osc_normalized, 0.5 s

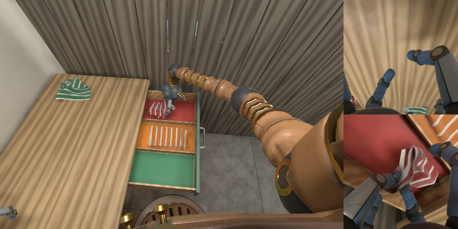R 781 -183 818, 4 11 -99, 35 93 12, 0, tips 0 -11 182, 87 0 181, 0 8 183, -80 0 179. L 266 587 998, 13 -5 -99, -39 91 -10, 44, tips 0 32 179, 146 0 158, 0 -32 179, -146 0 158. Base. Head -15 57. Camera 103 -15 1738, 52 -14 -84, -26 -97 0

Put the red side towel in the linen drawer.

[-0.034, -0.080, -0.051, 0.023, -0.002, 0.004, 1.00, 0.000, 0.000, 0.000, -0.021, 0.000, -0.004, 0.000, 0.000, 0.000, 0.000, 0.000, 0.000, 0.000, 0.000, 0.000, 0.000, 0.000, 0.000, 0.55, 0.000, 0.000, 0.000, 0.000, 0.000, 0.000, 0.000, 0.000, 0.000, 0.000, 0.000, 0.000, 0.000, 0.000, 0.000, 0.000, 0.000]
